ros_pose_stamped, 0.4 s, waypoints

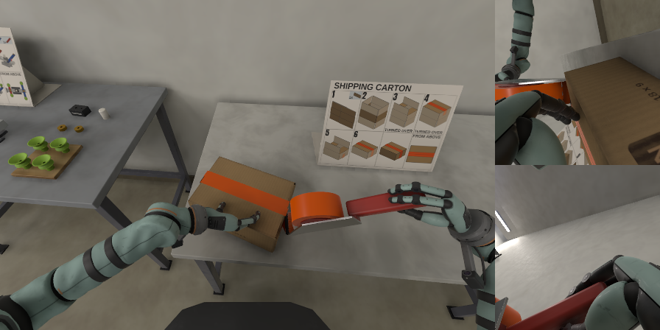R 317 -275 281, 42 85 -30, 12 28 95, 17, tips 7 18 104, 18 45 105, 4 51 107. L 384 21 114, 74 -36 -56, 39 92 -7, 81, tips 11 8 102, 18 -82 106, 3 -90 105. Base. Head 0 45. Camera 117 -2 620, 64 0 -76, 0 -100 0
right_pose: {position: {x: 0.3171, y: -0.2747, z: 0.2810}, orientation: {x: 0.177, y: 0.787, z: 0.574, w: 0.140}}
right_gripper: {position: 0.0172}
right_thumb: {thumb_x: 0.0068, thumb_y: 0.0182, thumb_z: 0.1042}
right_index: {index_x: 0.0181, index_y: 0.0448, index_z: 0.1046}
right_middle: {middle_x: 0.0036, middle_y: 0.0510, middle_z: 0.1068}
left_pose: {position: {x: 0.3844, y: 0.0212, z: 0.1139}, orientation: {x: 0.163, y: 0.869, z: -0.124, w: 0.450}}
left_gripper: {position: 0.0806}
left_thumb: {thumb_x: 0.0111, thumb_y: 0.0079, thumb_z: 0.1024}
left_index: {index_x: 0.0176, index_y: -0.0822, index_z: 0.1058}
left_middle: {middle_x: 0.0034, middle_y: -0.0896, middle_z: 0.1054}
base: {forward: 0.0000, left: 0.0000, turn_left: 0.000}
head: {pan: -0.001, tilt: 0.781}

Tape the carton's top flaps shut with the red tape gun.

right_pose: {position: {x: 0.3272, y: -0.2765, z: 0.2819}, orientation: {x: 0.178, y: 0.778, z: 0.586, w: 0.139}}
right_gripper: {position: 0.0021}
right_thumb: {thumb_x: 0.0255, thumb_y: 0.0542, thumb_z: 0.0901}
right_index: {index_x: 0.0159, index_y: 0.0229, index_z: 0.0916}
right_middle: {middle_x: 0.0037, middle_y: 0.0384, middle_z: 0.1001}
left_pose: {position: {x: 0.3861, y: 0.0230, z: 0.1064}, orientation: {x: 0.166, y: 0.871, z: -0.112, w: 0.449}}
left_gripper: {position: 0.0666}
left_thumb: {thumb_x: 0.0165, thumb_y: 0.0064, thumb_z: 0.1031}
left_index: {index_x: 0.0246, index_y: -0.0729, index_z: 0.1073}
left_middle: {middle_x: 0.0028, middle_y: -0.0893, middle_z: 0.1057}
base: {forward: 0.0000, left: 0.0001, turn_left: 0.000}
